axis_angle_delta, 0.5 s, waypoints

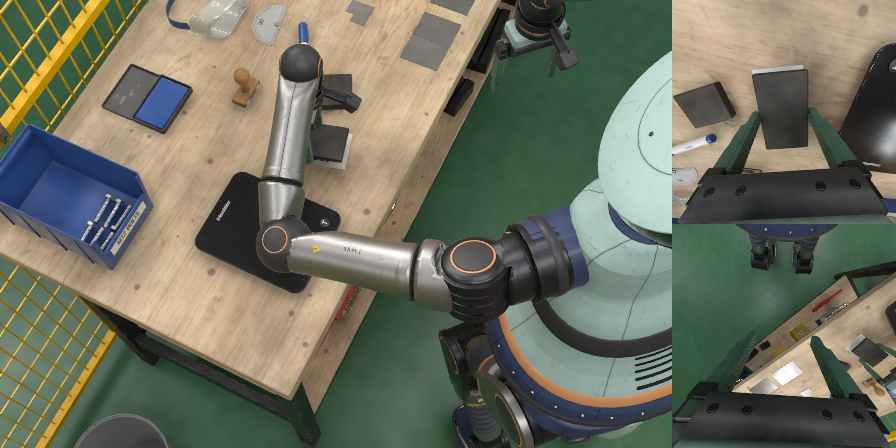R 347 30 239, 0 0 -100, 0 100 0, 80. L 471 358 40, 0 0 -100, -87 49 0, 70. Camera -310 489 1391, 41 -8 -91, -31 -95 -6

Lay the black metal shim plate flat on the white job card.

right position: -0.1 0.0 0.0
left position: 0.2 -0.3 -2.1; rotation: -0.03 0.08 1.00 0.5; gripper: 6.0
